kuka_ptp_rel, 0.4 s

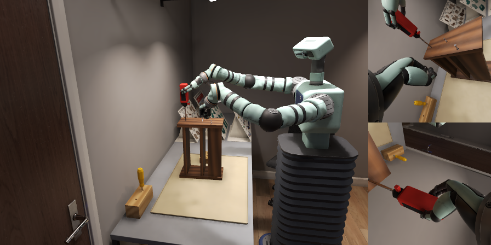R joints 94 24 -53 57 69 -57 -24, 692 24 529, 83 -20 -52, 24 97 0, 36, tips 6 15 104, 16 61 105, 3 64 105. L joints 71 61 -47 91 108 -79 26, 555 199 409, 4 -3 -100, -77 64 -5, 0, tips 29 -54 86, 17 -35 53, 5 -33 53. Torso joints 370. Base. Camera 370 1484 821, 21 -93 -31, -98 -21 -4

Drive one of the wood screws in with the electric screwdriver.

R: PTP_REL {A1 -0.37, A2 -0.05, A3 -0.14, A4 0.10, A5 -0.36, A6 0.33, A7 0.09}
R: GRIP(21.0)
L: PTP_REL {A1 0.06, A2 -0.17, A3 -0.05, A4 -0.28, A5 -0.01, A6 -0.03, A7 -0.12}
